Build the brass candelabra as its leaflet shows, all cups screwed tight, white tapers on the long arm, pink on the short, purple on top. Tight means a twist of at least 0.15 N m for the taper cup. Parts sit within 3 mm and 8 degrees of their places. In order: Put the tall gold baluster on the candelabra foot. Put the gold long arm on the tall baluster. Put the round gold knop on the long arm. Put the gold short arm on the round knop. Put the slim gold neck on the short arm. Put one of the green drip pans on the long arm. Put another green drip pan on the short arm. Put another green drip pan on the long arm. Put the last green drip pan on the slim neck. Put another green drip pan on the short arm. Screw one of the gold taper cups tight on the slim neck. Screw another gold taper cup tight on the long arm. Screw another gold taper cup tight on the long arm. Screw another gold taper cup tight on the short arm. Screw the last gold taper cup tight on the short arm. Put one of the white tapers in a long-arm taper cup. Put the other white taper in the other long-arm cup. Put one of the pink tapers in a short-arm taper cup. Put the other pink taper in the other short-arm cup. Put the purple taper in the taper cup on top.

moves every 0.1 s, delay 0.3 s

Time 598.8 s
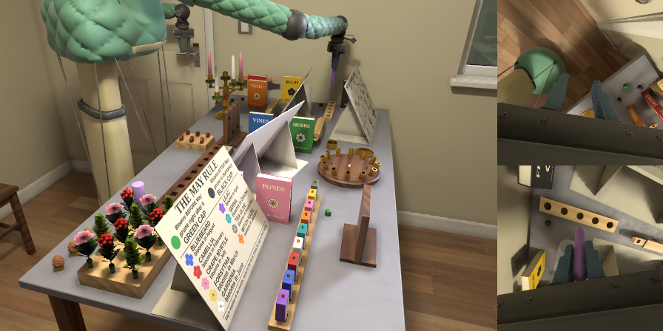C528 R614620759500600500523500403016e543552653 L408616821501600500596499527036e286556854

R482437499e505483504
R477436498
R470441496
R464443494
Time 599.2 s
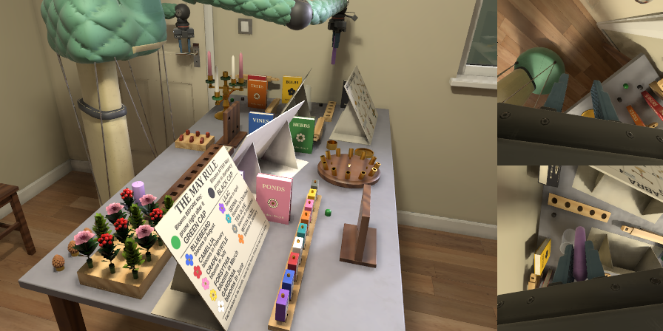C528 R610590759500600500523500403016e546539647 L408616821501600500596499527036e286556854

R456450494
R448455494
R444467494e502484490
R440474495e502482489
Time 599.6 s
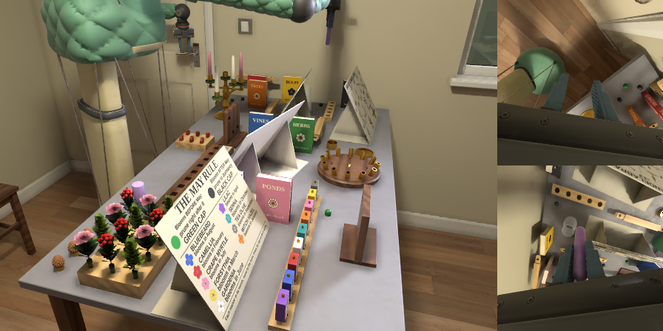C528 R597566758501600500523500403016e547533641 L408616821501600500596499527036e286556854

R437480494e502479489
R434485494e501486492
R434490493e500495495
R432496493e500502500
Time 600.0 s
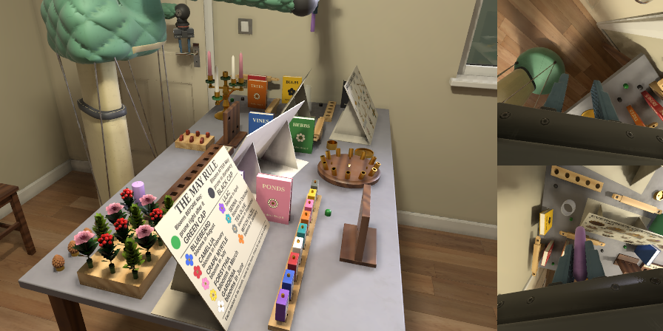C528 R577554756501600500523500403016e548527635 L408616821501600500596499527036e286556854

R432499493
R432500493
R432501492e501492505
R431505491e501490507
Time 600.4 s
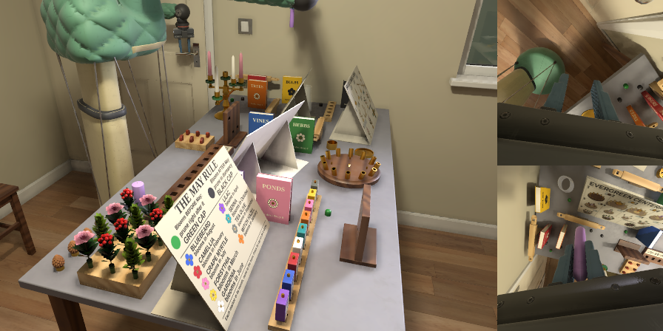C528 R550550754501600500523500403016e548523629 L408616821501600500596499527036e286556854

R433507491e501499511
R436512491e501509514
R436517492
R439520494
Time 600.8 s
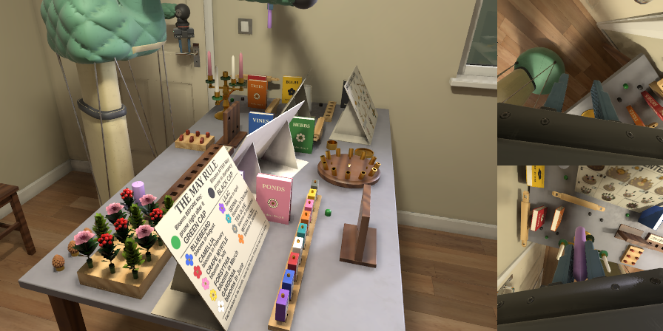C528 R523550751501600500523500403016e548521629 L408616821501600500596499527036e286556854

R442526494
R444532493
R450541493
R459549495
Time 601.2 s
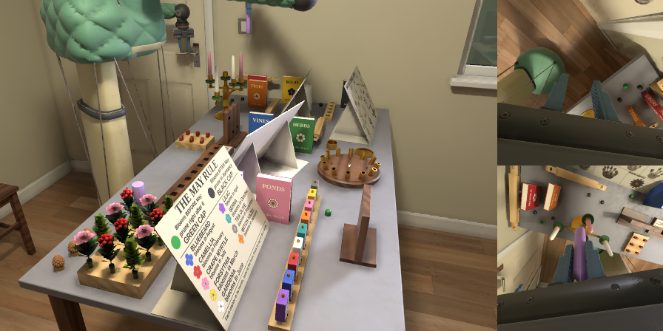C528 R497557748501600500523500403016e548525635 L408616821501600500596499527036e286556854

R470554496e493532512
R480553497e493529506
R488547497e493526501
R494540497e494522498
